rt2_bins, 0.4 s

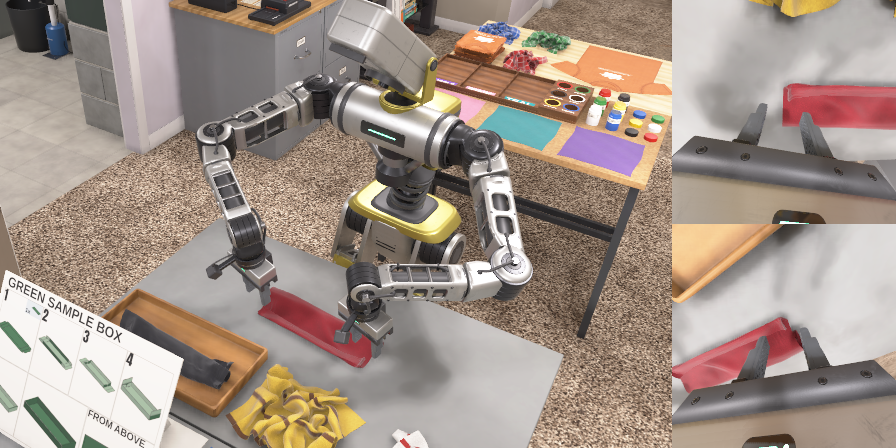R 453 -86 892, -21 -3 -98, -18 -98 7, 44. L 433 194 892, -21 -1 -98, -18 -98 5, 47. Base. Camera 1328 688 1952, -67 -44 -59, -58 81 5

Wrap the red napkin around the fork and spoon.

0 118 128 131 123 111 76 136 119 125 131 123 111 76 147 128 128 128
